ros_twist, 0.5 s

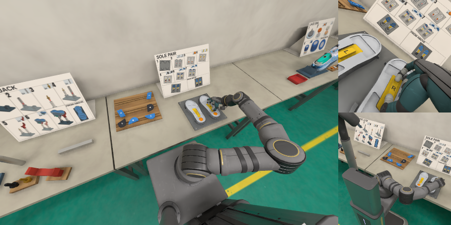R 344 -322 27, 5 20 -98, 100 1 5, 19, tips 14 17 91, 14 60 92, 6 38 53. Base. Head -23 54. Camera 6 129 643, 54 -23 -81, -39 -92 0

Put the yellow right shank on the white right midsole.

twist: {linear: {x: -0.001, y: 0.001, z: 0.000}, angular: {x: 0.00, y: 0.00, z: 0.00}}
gripper: {position: 0.021}
thumb: {thumb_x: -0.001, thumb_y: -0.010, thumb_z: 0.003}
index: {index_x: -0.002, index_y: 0.014, index_z: 0.003}
middle: {middle_x: 0.000, middle_y: 0.000, middle_z: 0.000}
cmd_vel: {linear: {x: 0.000, y: 0.000}, angular: {z: 0.000}}
head: {pan: 0.00, tilt: 0.00}
